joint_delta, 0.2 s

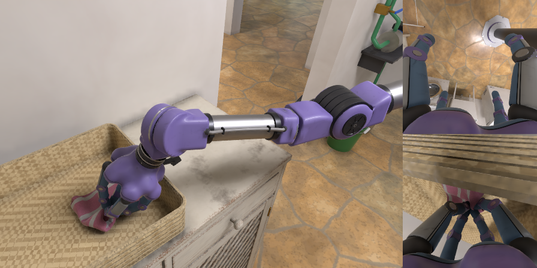R joints 75 -6 25 13 -82 -45, 938 -208 1053, 51 -10 -86, 25 97 4, 0, tips 0 -6 178, 15 6 178, -1 12 179, -10 2 181. L joints 24 138 127 -70 103 -98, 328 364 1309, 0 0 -100, 0 -100 0, 195, tips 0 110 179, 110 0 179, 0 -110 179, -110 0 179. Camera 851 246 1632, -19 -74 -64, -98 22 4

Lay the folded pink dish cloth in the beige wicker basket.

R505510491534506512500t500520484i470494477m501467474r534498472 L500500500499500500500
